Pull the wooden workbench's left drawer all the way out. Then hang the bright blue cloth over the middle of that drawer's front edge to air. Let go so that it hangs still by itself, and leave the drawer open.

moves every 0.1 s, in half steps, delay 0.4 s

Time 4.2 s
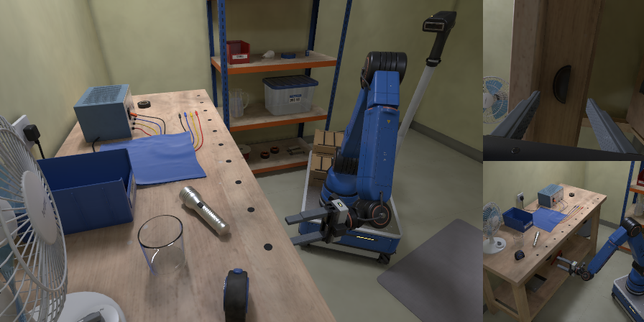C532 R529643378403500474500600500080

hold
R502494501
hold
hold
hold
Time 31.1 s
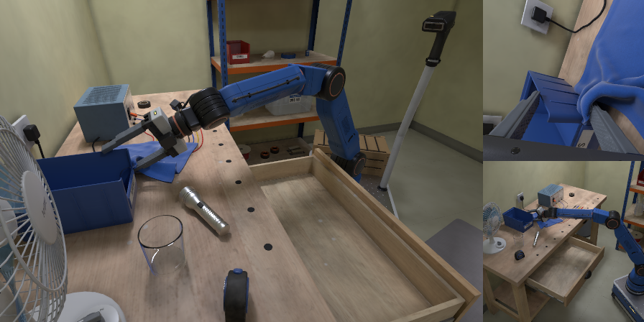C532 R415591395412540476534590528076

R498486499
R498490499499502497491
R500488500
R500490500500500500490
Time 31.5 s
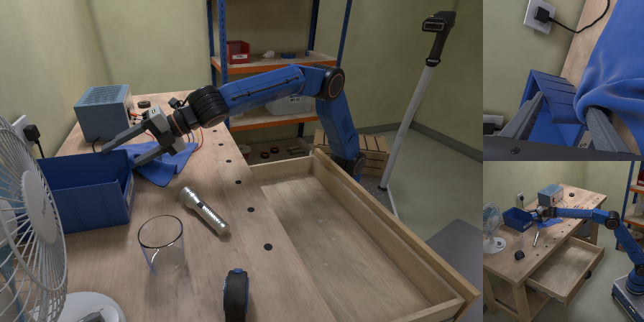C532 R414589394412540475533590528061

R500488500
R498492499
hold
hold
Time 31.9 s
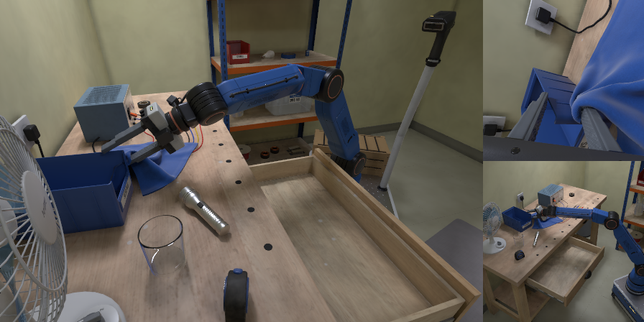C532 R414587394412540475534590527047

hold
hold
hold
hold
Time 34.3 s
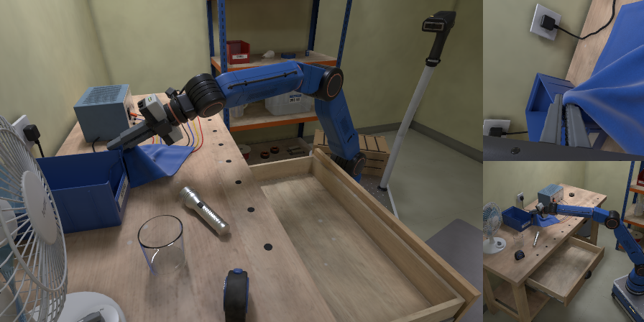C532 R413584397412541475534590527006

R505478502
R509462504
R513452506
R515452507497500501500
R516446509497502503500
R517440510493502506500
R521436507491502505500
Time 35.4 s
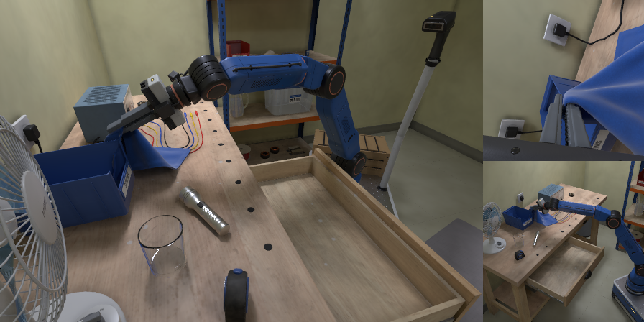C532 R417569399411538475532592524006

R543432517490504498500
R538446513490504498500
R527462508492502499500
R515478505
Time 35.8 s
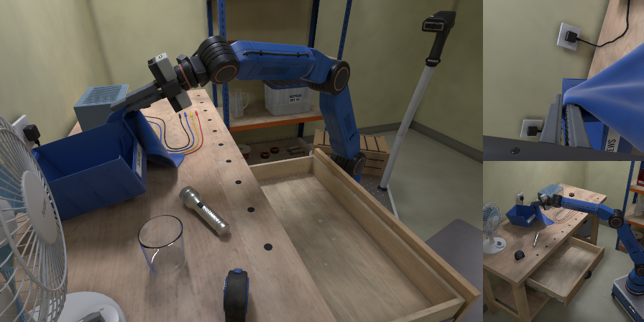C532 R423555401410534475531594516006

hold
R502494501
hold
hold
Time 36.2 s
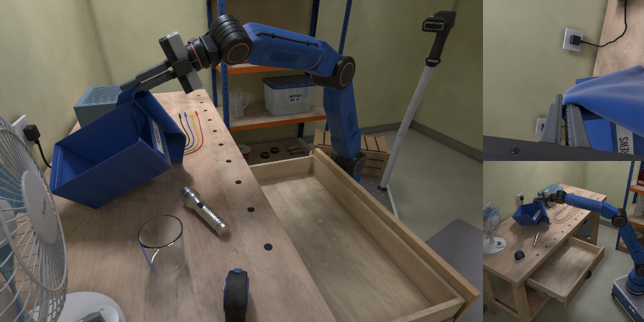C532 R429546403410534475533594510006

hold
R504494502499500502490
hold
hold
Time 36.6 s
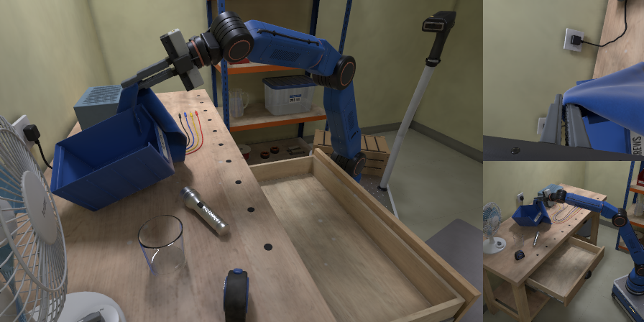C532 R429546403410535475533594510006

hold
hold
hold
hold
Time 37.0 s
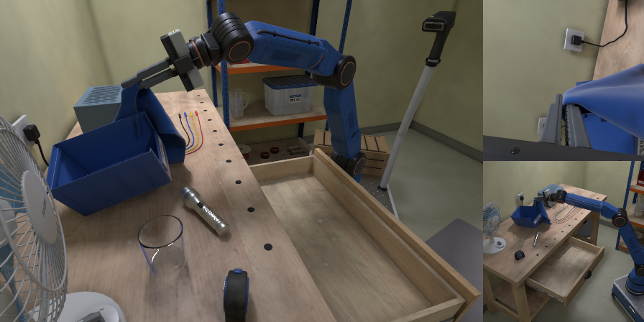C532 R429546403409534475533594509006

hold
hold
hold
hold
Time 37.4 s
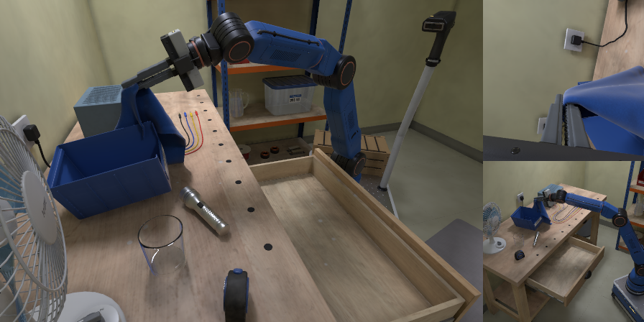C532 R429546403409534475533594509005

hold
hold
hold
hold
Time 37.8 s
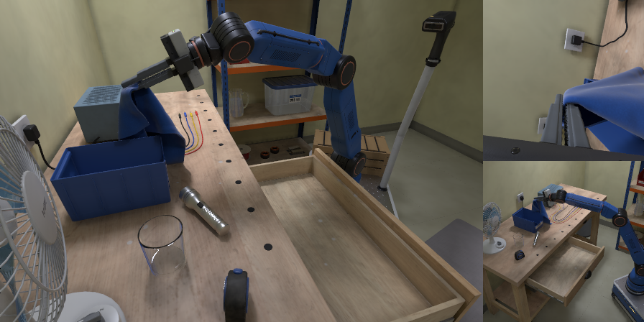C532 R429546403409534475533594509005

hold
hold
hold
hold
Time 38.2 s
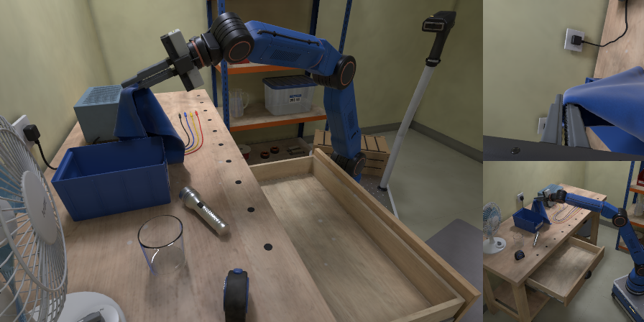C532 R429546403409534475533594509005

hold
hold
hold
hold
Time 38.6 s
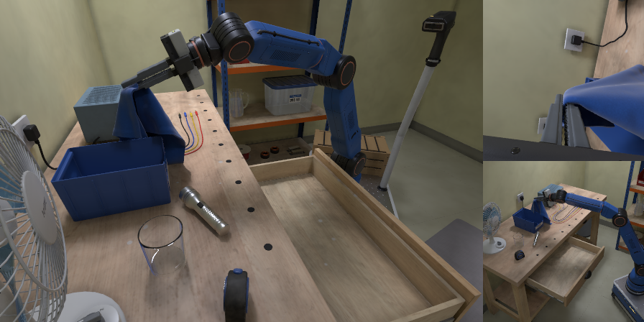C532 R429546403409534475533594509005

hold
hold
hold
hold
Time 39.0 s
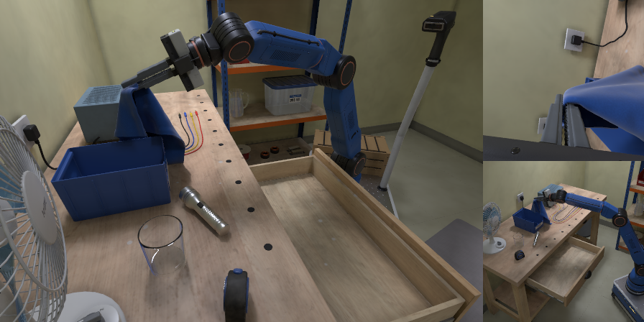C532 R429546403409534475533594509005

hold
hold
hold
hold
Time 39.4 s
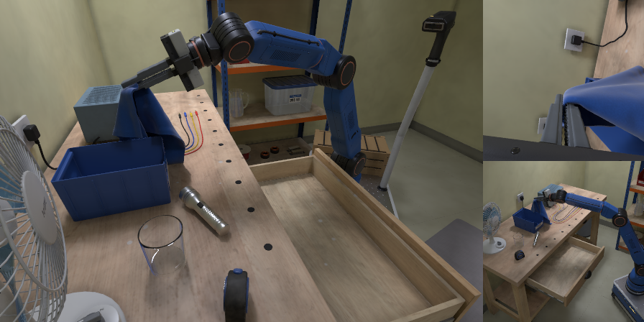C532 R429546403409534475533594509005

hold
hold
hold
hold
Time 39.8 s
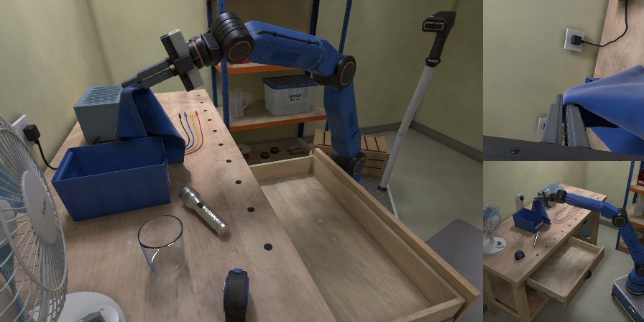C532 R429546403409534475533594509005

hold
hold
hold
hold
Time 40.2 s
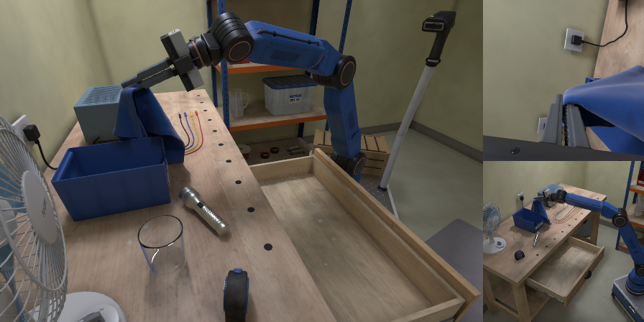C532 R429546403409534475533594509005

hold
R507478510499500497500
R513462519
R522448530502500496500
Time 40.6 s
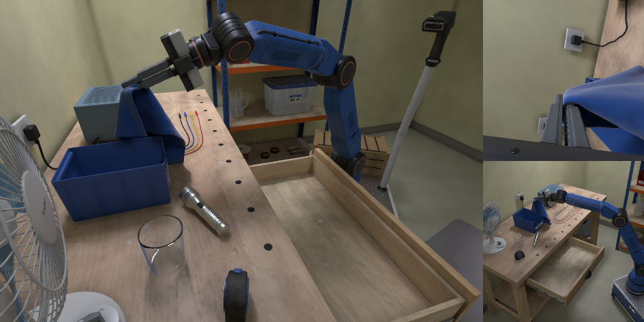C532 R429546403409534475533594509005

R526446534502502496500
R540446538501502494500
R555450538501500494500
R569456538503500493500
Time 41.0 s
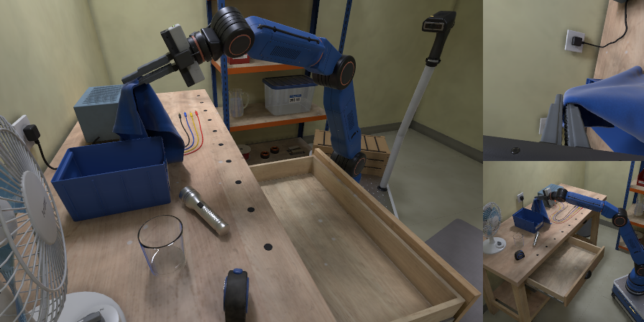C532 R431541406410535474534594509005

R574468536503500493500
R579474534501500492500
R577476533501500492500
R562480528501500492500
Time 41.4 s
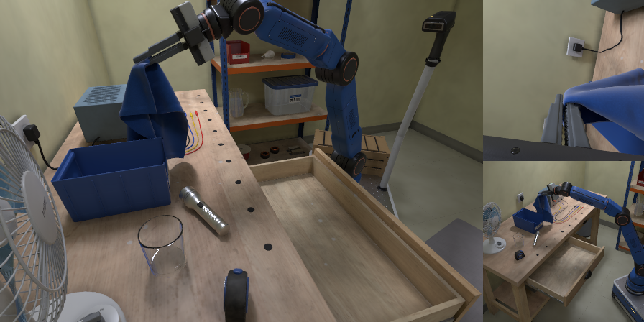C532 R440532413411539475538592510005

R541484521
R521490512502500496500
hold
hold
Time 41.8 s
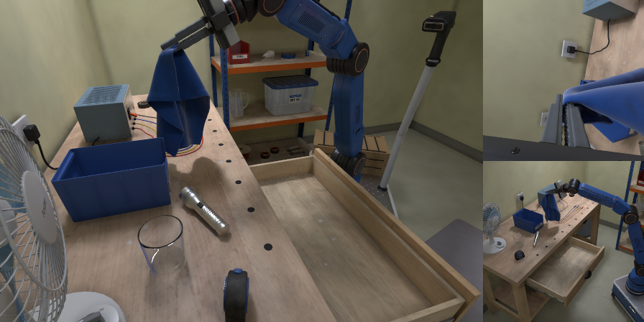C532 R455527420413544476542590512005

hold
hold
hold
R504496502
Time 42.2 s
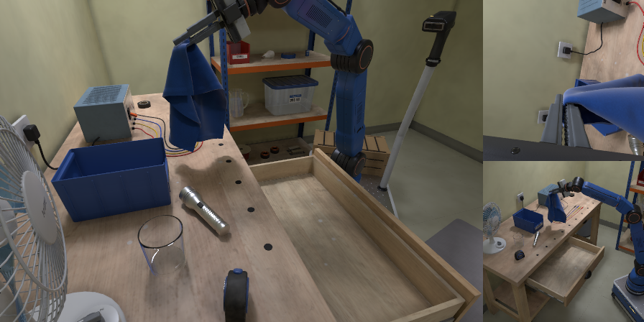C532 R459526422414546476544589512005

hold
hold
hold
hold
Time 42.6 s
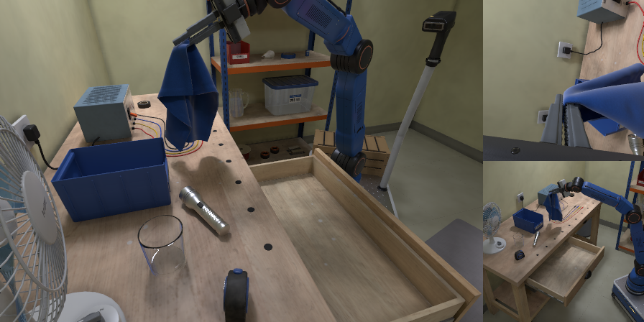C532 R459526422414546476544589512005

hold
hold
hold
R520500500502500496500
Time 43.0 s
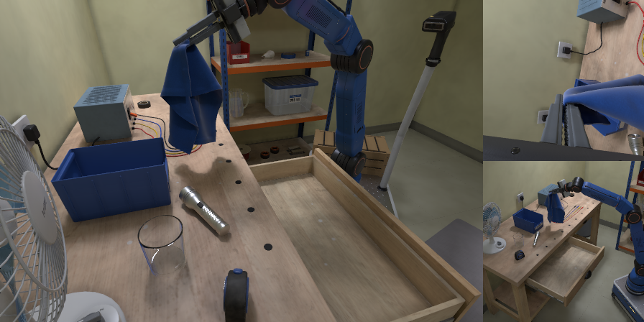C532 R459526422414546476544589512005

R541506497501500494500
R568510491502500490500
R589514488505500485500
R604518488506500481500
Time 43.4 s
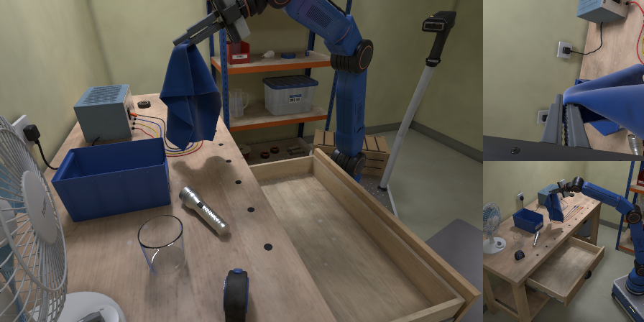C532 R459526422414546476544589512005

R611526489505500480500
R610530486504500482500
R608534481506500483500
R605536477506500483500
